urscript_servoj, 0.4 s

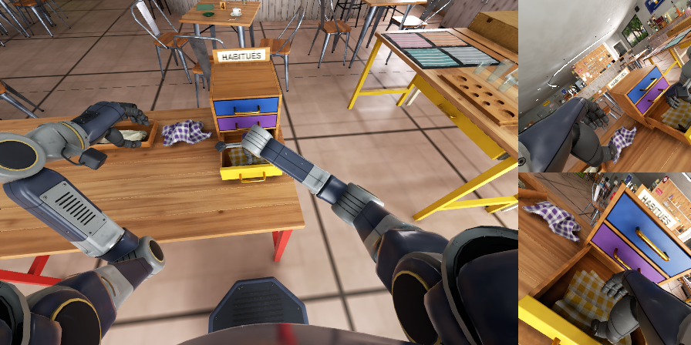R joints 11 48 -62 76 12 -72 49, 598 -15 94, 7 0 -100, 100 5 7, 51, tips 15 14 124, 21 80 125, 4 80 125, -13 81 121, -27 83 109. L joints 22 34 8 119 42 -97 -23, 502 260 323, 46 -17 -87, -82 30 -50, 40, tips 15 -19 124, 21 -74 125, 4 -74 125, -12 -75 122, -28 -77 109. Torso joints 592. Base. Head -6 54. Camera 106 -6 663, 58 -6 -81, -10 -100 0
servoj([0.1916, 0.8396, -1.0813, 1.3313, 0.2057, -1.2581, 0.8491]) # right
rq_move(119) # right
set_thumb([0.015, 0.014, 0.124]) # right
set_index([0.021, 0.080, 0.125]) # right
set_middle([0.004, 0.080, 0.125]) # right
set_ring([-0.013, 0.081, 0.121]) # right
set_little([-0.027, 0.083, 0.109]) # right
servoj([0.3923, 0.5985, 0.1405, 2.0749, 0.7330, -1.6966, -0.4050]) # left
rq_move(147) # left
set_thumb([0.015, -0.019, 0.124]) # left
set_index([0.021, -0.074, 0.125]) # left
set_middle([0.004, -0.074, 0.125]) # left
set_ring([-0.012, -0.075, 0.122]) # left
set_little([-0.028, -0.077, 0.109]) # left
set_torso([0.592])
set_base([0.000, 0.000, 0.0000])
set_head([-0.0979, 0.9493])

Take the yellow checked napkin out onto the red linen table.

servoj([0.1953, 0.8073, -1.1017, 1.3045, 0.1779, -1.2095, 0.8650]) # right
rq_move(120) # right
set_thumb([0.015, 0.015, 0.124]) # right
set_middle([0.004, -0.075, 0.125]) # left
set_ring([-0.012, -0.074, 0.122]) # left
set_little([-0.027, -0.077, 0.109]) # left
set_base([0.000, 0.000, 0.0002])
